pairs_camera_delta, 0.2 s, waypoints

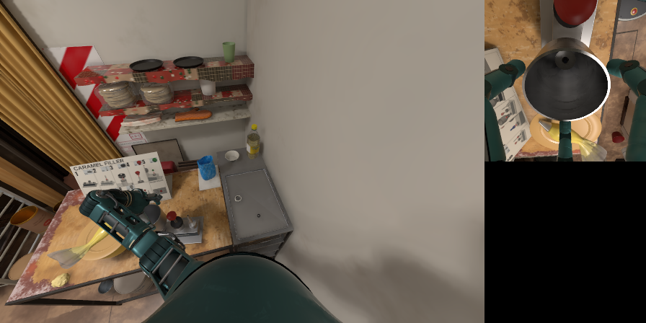R -410 233 700, 0 68 74, -35 69 -63, 111, tips 0 -63 153, 56 32 152, -55 32 153. Base. Head 0 48. Camera 1733, 0 -67 -74

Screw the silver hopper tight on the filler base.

position x=+0 y=-1 z=+1 rotation rx=+0.6 ry=-17.9 rz=-19.9 grip=+10 thumb thumb_x=+0 thumb_y=-6 thumb_z=+0 index index_x=+4 index_y=+2 index_z=+0 middle middle_x=-4 middle_y=+3 middle_z=+0 | base forward=+0 left=+0 turn_left=+0.0
